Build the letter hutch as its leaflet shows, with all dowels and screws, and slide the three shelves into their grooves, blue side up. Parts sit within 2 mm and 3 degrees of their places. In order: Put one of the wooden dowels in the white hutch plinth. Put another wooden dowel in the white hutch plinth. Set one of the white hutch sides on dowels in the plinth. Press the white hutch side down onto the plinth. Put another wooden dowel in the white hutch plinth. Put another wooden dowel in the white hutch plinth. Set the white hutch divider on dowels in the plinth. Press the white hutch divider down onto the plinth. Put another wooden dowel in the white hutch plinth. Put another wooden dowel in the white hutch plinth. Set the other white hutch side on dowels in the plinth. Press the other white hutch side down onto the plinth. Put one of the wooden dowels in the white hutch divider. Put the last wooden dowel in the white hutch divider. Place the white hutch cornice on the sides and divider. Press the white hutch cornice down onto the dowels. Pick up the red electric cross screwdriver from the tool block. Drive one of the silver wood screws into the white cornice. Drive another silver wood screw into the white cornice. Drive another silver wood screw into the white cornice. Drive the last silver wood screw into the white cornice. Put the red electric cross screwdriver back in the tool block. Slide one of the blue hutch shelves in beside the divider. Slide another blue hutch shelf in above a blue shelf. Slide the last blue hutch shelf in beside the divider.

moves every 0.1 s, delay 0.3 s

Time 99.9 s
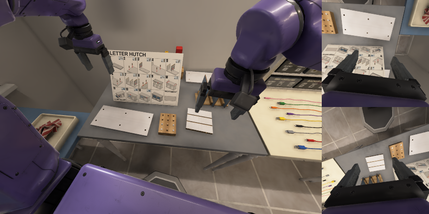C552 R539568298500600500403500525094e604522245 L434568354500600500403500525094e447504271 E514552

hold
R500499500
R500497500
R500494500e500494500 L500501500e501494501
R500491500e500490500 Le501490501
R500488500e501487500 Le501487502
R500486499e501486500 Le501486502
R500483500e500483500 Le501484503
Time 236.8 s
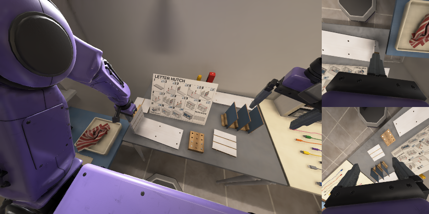C552 R581568296500600500429500570094e622539227 L455633332500600500407500536000e459510282 E514552

L500503499
L500503499
L500500500
hold
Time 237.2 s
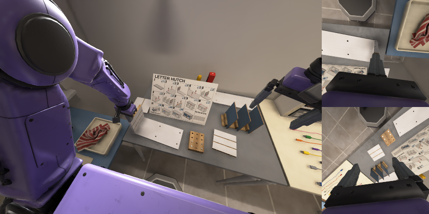C552 R581568296500600500429500570094e622539227 L455634332500600501407500536000e459511283 E514552

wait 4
L500501500
L500502500
hold
L500503500
L500504500
L500505500
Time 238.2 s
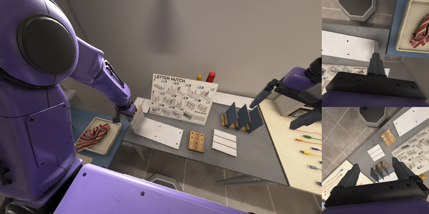C552 R581569296500600500429500570094e622539227 L455634332500600501407500536000e459511284 E514552

hold
L500506499
L500507500
L500508500
hold
L500509500
L500510500
L500511500
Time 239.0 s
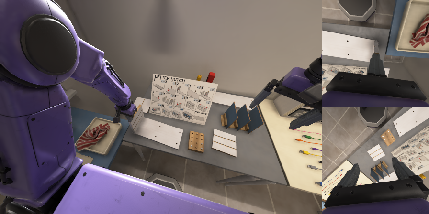C552 R581569296500600500429500570094e622539227 L455634333500600501407500536000e459511284 E514552

hold
L500512500
hold
L500513499
L500514500
hold
L500514500
hold
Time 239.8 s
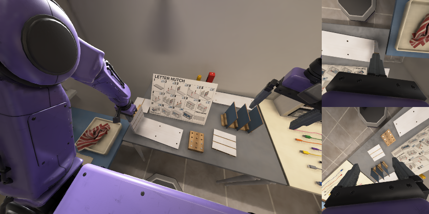C552 R581569296500600501429500570094e622539228 L455634333500600501407500536000e459511285 E514552

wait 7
R495502506500502500500
R491505509499504501492
R484510514499508502500
R478514519499511503487
R472518522499514503500
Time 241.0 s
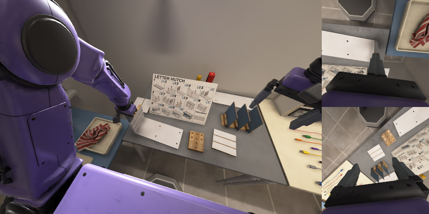C552 R581569296500600501429500570094e622539228 L455634333500600501407499536000e459511285 E514552

R470519524499515504494
R470520524499516504500
R470519524499516504493
R470519525500516504500
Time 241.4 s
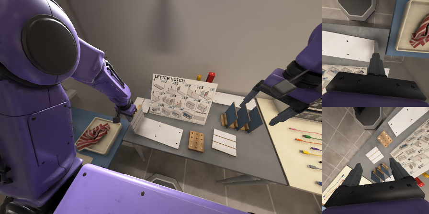C552 R574573301497600500439499579079e620538234 L455634333500600501407499536000e459511285 E514552

R469519525500515504494
R469519525500515504500
R469518524499516505493
R470518524499516505500
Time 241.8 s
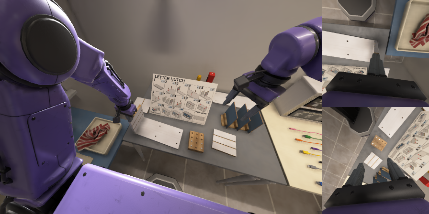C552 R563580309493600499456497590066e617537244 L455634333500600501407499536000e459511285 E514552

R470518523500516504494
R471518524500516504500
R470518524500516504493
R470519524499515504500
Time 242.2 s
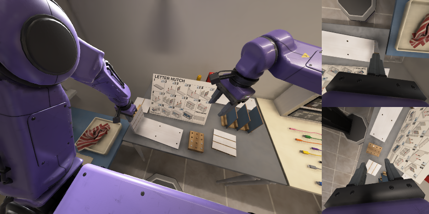C552 R551587318487599500477497597047e612538256 L455634333500600501407500536000e459511285 E514552

R469520524499515504493
R470520525500516504500
R470521525500516504494
R470520525500516504500
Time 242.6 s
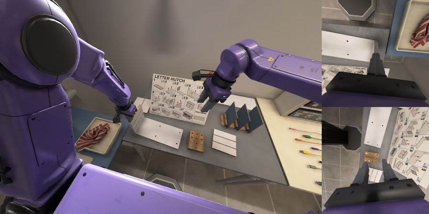C552 R540594325483599502497497600033e607540266 L455634333500600501407500536000e459511285 E514552

R470520524500515504493
R469519525500516504500
R469519525500515504497
R467517523500512505500
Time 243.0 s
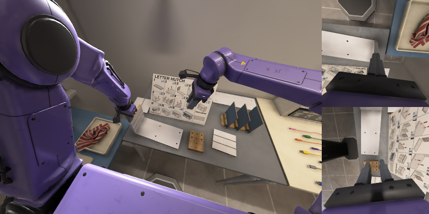C552 R529601333479598505517498599020e600544274 L455634333500600501407500536000e459511285 E514552

R466516520501507505497
R465514518501504505500
R464513517502501505497
R463512517502500505500
